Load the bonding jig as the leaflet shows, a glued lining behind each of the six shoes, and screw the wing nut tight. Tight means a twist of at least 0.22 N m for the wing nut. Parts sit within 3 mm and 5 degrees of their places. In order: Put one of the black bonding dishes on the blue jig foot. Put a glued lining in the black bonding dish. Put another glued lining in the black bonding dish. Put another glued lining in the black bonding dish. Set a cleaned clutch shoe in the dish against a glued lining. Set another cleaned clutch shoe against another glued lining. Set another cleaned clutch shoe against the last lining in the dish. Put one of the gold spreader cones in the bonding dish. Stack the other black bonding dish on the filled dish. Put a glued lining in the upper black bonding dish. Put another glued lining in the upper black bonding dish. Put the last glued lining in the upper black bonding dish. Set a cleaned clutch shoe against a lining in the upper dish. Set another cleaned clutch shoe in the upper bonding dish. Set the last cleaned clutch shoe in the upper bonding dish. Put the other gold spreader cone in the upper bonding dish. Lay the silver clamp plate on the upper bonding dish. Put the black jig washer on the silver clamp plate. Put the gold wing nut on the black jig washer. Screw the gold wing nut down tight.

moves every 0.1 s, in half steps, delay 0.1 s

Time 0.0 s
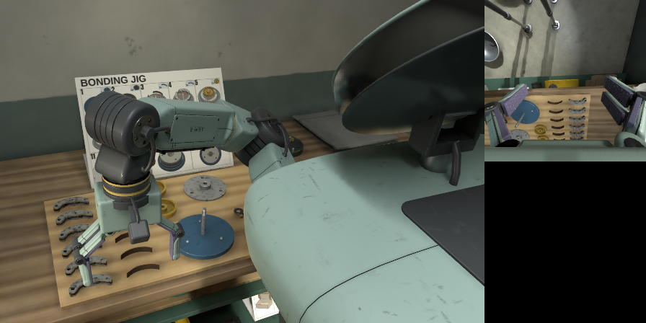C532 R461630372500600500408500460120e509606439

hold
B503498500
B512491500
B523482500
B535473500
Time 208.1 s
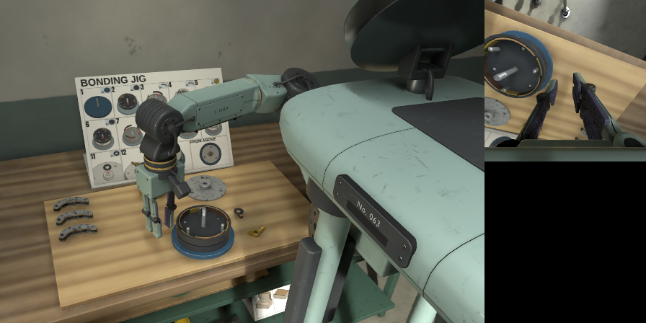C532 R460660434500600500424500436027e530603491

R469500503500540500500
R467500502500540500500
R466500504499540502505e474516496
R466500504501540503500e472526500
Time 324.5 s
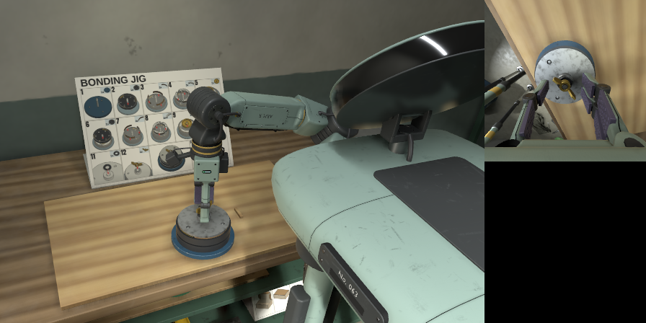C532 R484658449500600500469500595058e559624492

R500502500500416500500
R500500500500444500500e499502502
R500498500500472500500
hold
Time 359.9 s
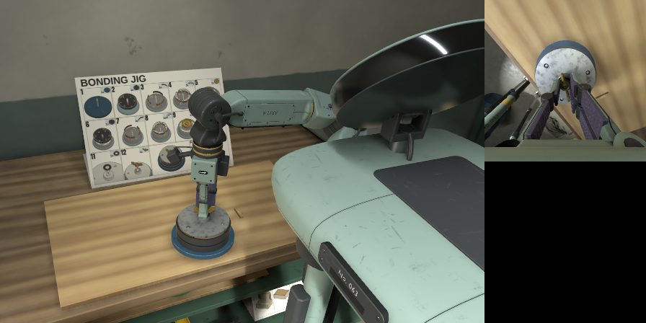C532 R484659449499600500514500599016e565614487

hold
hold
R502498501500516500500e495512509
R502498501500530500500e491518512
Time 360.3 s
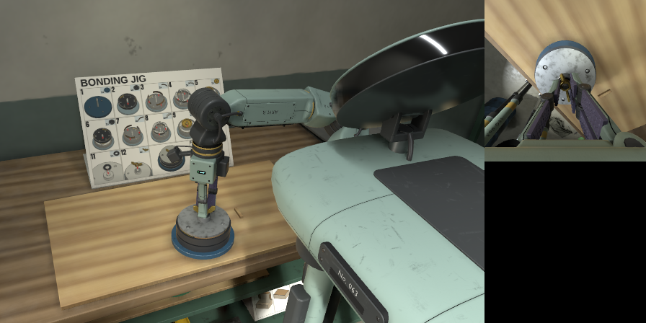C532 R484659449500600500518500598016e565613487

R502498501500524500500
hold
hold
R502498501500502500540
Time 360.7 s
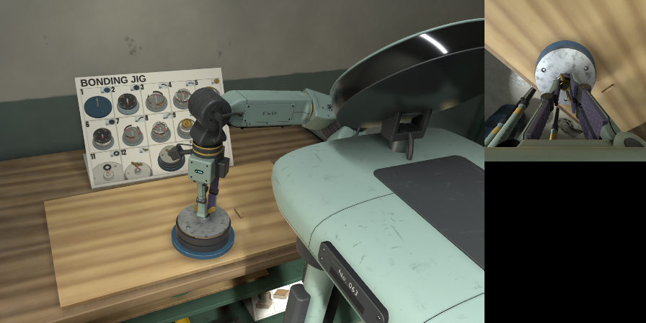C532 R484659449500600500530500595016e564616488

R502498501500502500540
R500500500500502500540
R498502499501502498536
hold
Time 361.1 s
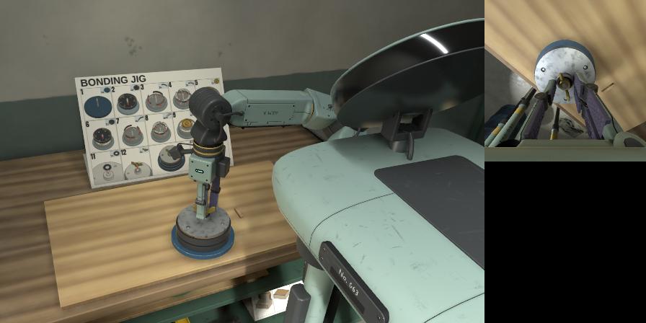C532 R484659450500600500531500595036e564615488

R500500500500500500500
hold
hold
hold
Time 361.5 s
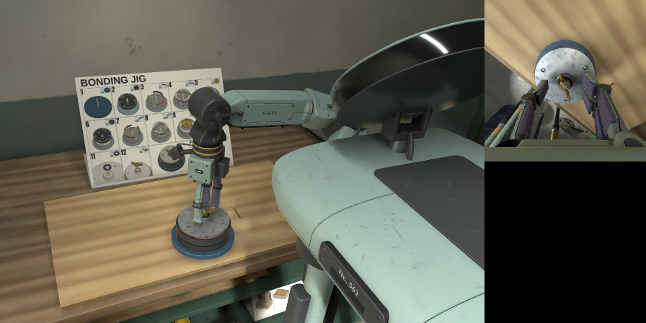C532 R484659450500600500531500595060e564615488

hold
R500492500500500500504
R500482500500500500517
R500464500
R502450501500500500531
R508436501
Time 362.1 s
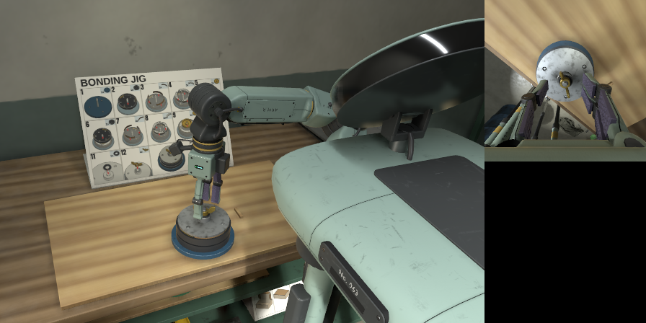C532 R484653450500600500531500595062e564613487

R516430502500500500536
R524430505
R530434505501500498530e513488488
R534434507
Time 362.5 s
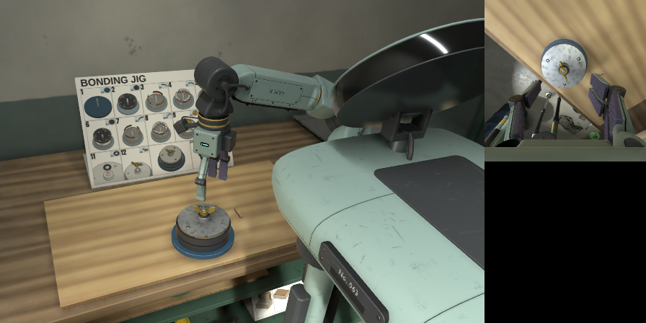C532 R488639450500600500531500595093e566609484

R533436509500500500520
R529442509
R523450507500500500505
R516464504
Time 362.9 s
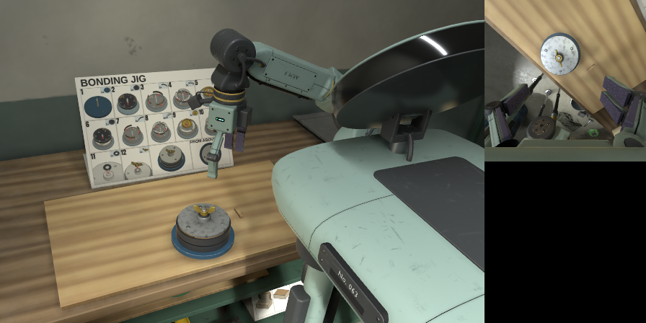C532 R494626452499600500531500595118e569606481

R510478502
R504490500
hold
R500500500
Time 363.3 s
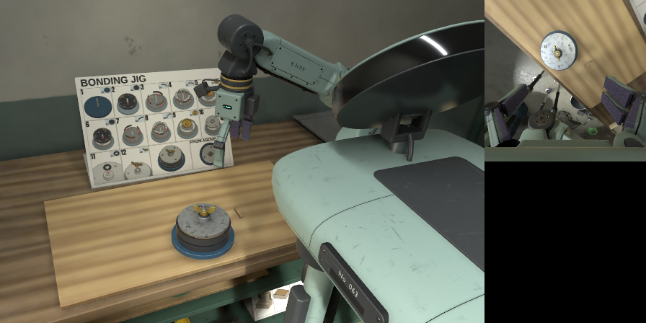C532 R496622452499600500531500595120e570605481

hold
hold
hold
hold
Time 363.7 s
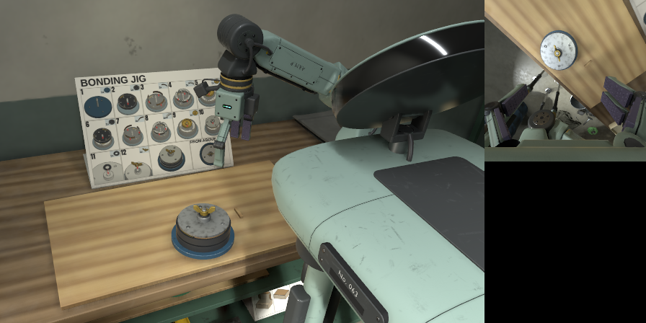C532 R496622452500600500531500595120e570605481

hold
hold
hold
hold
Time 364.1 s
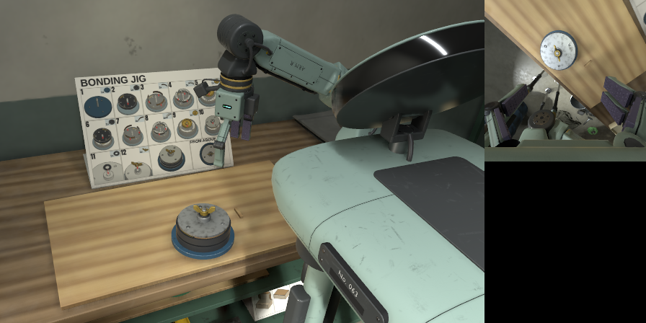C532 R496622452500600500531500595120e570605481

done
